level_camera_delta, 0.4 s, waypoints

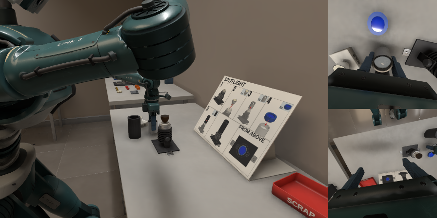R -7 88 577, 0 100 0, -33 0 94, 110. L -54 382 941, 0 100 0, 26 0 -97, 47. Base. Camera 419, 0 30 95, 100 0 0

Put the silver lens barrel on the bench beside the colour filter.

L500508500500500500494 B500500500
